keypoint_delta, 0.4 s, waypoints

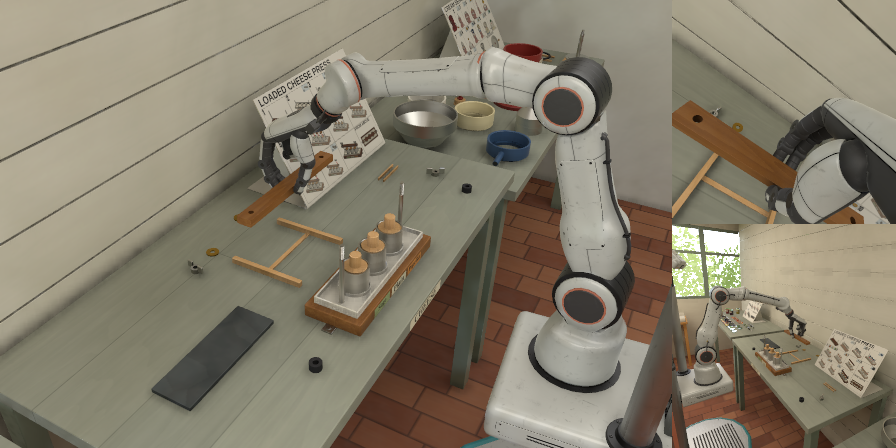R -102 746 1252, -1 100 0, -87 -1 50, 28, tips 21 43 176, 33 92 177, 9 92 177, -14 60 80, -31 59 72. Camera 1772, 0 56 83, 100 0 0

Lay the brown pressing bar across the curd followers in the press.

R566469466490499506515500491t503525492i499488496m499488495r500501500l501500500
